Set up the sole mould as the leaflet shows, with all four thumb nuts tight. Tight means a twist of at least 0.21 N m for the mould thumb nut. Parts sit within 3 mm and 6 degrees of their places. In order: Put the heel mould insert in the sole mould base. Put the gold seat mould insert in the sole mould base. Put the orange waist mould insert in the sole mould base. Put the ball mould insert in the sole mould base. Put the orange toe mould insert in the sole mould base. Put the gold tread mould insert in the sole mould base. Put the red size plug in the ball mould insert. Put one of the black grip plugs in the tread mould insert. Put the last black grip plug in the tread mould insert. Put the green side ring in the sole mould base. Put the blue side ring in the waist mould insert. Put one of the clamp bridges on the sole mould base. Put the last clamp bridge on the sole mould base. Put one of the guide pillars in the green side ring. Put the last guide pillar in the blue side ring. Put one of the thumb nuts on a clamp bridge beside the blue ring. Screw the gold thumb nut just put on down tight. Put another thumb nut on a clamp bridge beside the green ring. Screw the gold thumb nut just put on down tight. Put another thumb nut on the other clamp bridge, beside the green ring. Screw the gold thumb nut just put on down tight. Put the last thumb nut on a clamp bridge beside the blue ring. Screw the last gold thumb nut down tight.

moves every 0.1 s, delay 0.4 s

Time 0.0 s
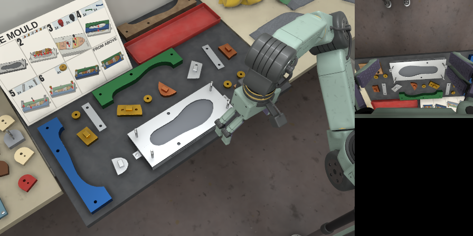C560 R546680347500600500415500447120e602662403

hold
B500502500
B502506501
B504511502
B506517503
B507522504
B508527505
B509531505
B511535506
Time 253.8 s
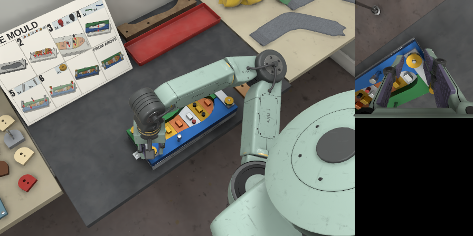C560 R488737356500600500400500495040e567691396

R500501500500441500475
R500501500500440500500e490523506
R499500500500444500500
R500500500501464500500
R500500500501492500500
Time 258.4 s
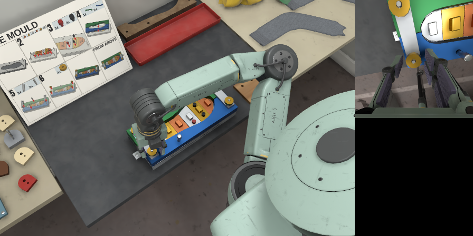C560 R488737356500600500592500540043e571680392

R510469489
R508478491
R506488493
R503495496
hold
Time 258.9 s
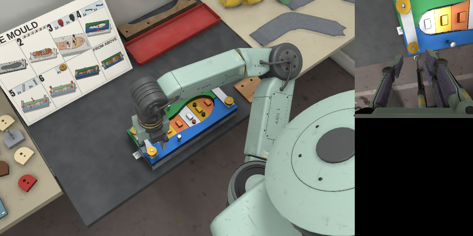C560 R490721353499600501592500540043e572674389

hold
hold
hold
hold
hold
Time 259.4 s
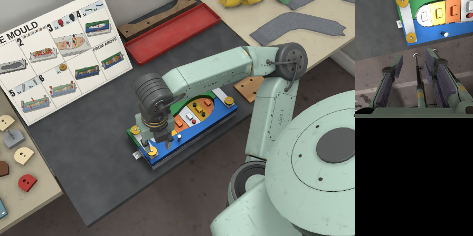C560 R492714350499600500592500540043e573671387

hold
hold
hold
hold
hold
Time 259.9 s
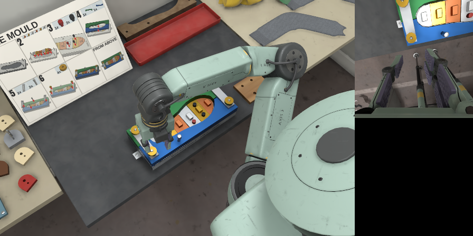C560 R492714350500600500592500540043e573671387

hold
hold
hold
hold
hold
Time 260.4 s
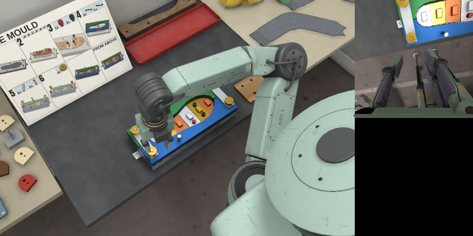C560 R492714350500600500592500540043e573671387

done
